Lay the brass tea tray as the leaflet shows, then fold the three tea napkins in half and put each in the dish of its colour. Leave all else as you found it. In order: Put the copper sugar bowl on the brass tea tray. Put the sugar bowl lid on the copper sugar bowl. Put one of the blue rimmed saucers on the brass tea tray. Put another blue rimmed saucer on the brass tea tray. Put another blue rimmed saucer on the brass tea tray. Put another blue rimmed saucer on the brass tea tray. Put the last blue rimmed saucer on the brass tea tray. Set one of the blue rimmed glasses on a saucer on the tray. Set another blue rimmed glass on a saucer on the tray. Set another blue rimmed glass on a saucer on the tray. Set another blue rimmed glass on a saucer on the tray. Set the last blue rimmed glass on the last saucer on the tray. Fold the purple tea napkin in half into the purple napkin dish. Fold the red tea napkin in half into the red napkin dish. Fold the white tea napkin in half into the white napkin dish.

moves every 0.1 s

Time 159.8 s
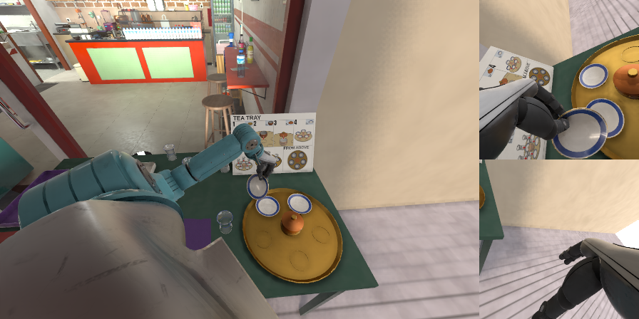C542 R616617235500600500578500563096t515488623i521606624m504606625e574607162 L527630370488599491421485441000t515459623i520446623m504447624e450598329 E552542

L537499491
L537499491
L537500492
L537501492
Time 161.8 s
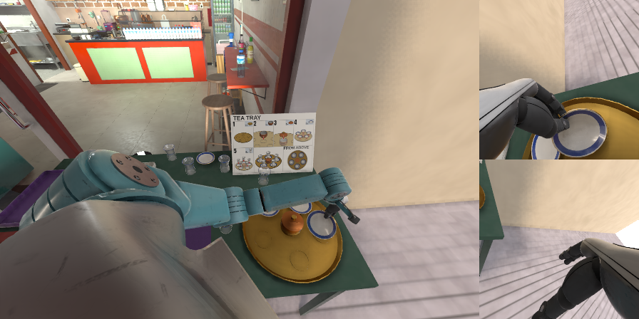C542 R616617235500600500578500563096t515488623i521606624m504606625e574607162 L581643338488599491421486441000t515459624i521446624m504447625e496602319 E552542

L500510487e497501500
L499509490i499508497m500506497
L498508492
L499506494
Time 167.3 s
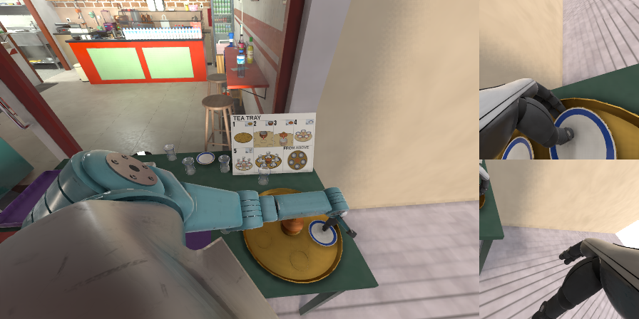C542 R616617235500600500578500563096t515488623i521606624m504606625e574607162 L589664339489599492421486441029t515475624i521431626m504431625e505599315 E552542

L501495501t501501500i500499500m500499500
L502488501
L501481502
L498477502
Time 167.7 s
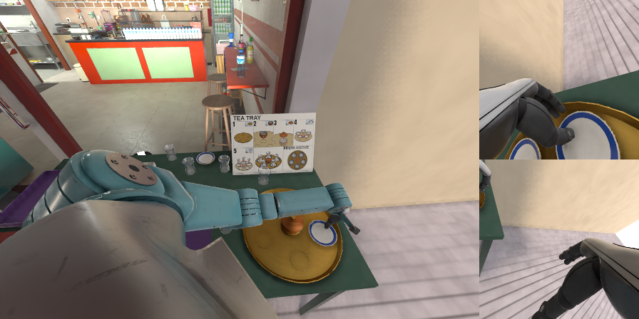C542 R616617235500600500578500563096t515488623i521606624m504606625e574607162 L590658340489599492421486441031t515476624i521431626m504430626e505599316 E552542

L495471502
L491467502t500499500i500501500m500501500
L484465504500499500500
L474466506500498500500
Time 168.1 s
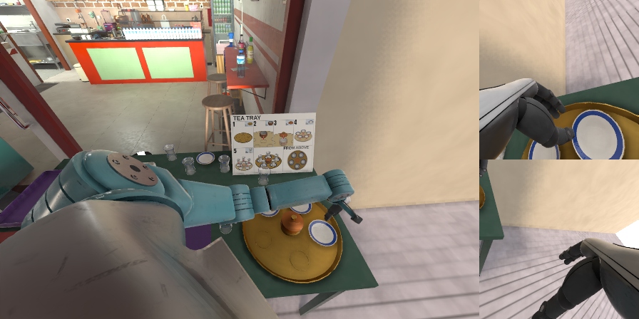C542 R616617235500600500578500563096t515488623i521606624m504606625e574607162 L585644341489599492421487440029t515475624i521431626m504431625e500599319 E552542

L464473509500496500500e469505516
L456481510499495501500
L452487511499494501500
L450489511499494501500
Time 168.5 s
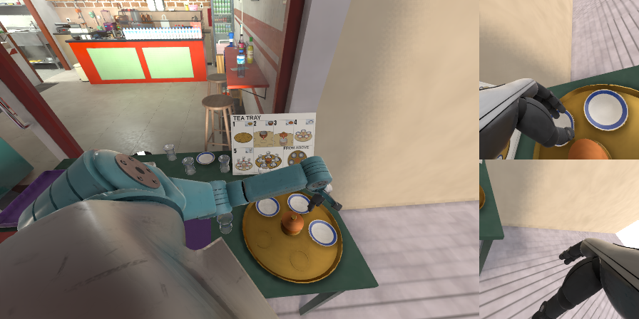C542 R616617235500600500578500563096t515488623i521606624m504606625e574607162 L567636345490599491426486434029t516475624i521431626m504431625e485602325 E552542

L450491511500494501500
L449493512500495501500
L449496513500495501500
L450499514499494500500
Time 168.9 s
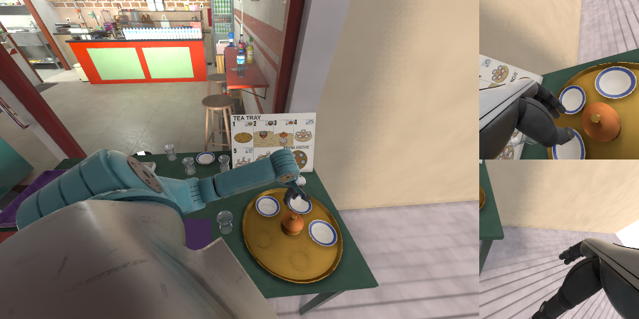C542 R616617235500600500578500563096t515488623i521606624m504606625e574607162 L546634350491599490431486429029t516475624i521431626m504431625e466603327 E552542

L451501515499494500500
L451502515500494501500
L451502516500495501500
L451502516500495501500
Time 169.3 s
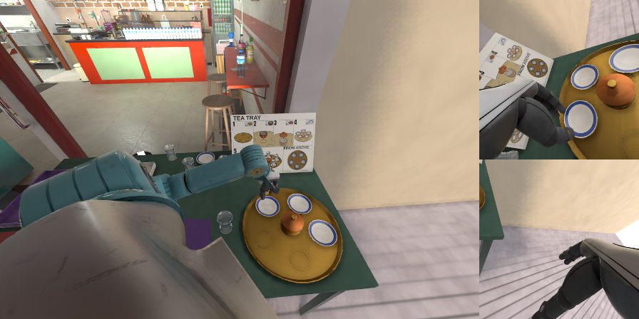C542 R616617235500600500578500563096t515488623i521606624m504606625e574607162 L525634356491599489437486424029t516475624i521431626m504431625e446599327 E552542

L450502516500495500500
L450502516500494500500
L450502516500494501500
L451502515500495501500
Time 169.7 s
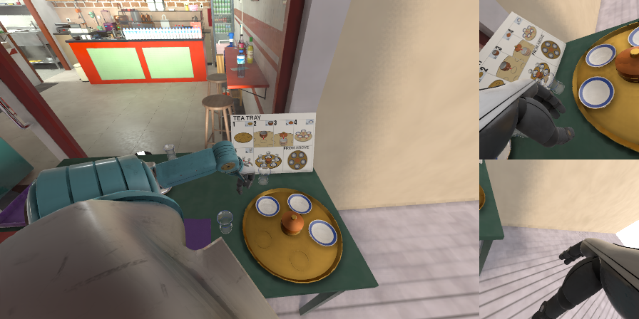C542 R616617235500600500578500563096t515488623i521606624m504606625e574607162 L504635362492599489443486419029t516475624i521431626m504431625e428591323 E552542

L452502515500495500500
L452502516500495500500
L451503516500494501500
L451503516500494501500
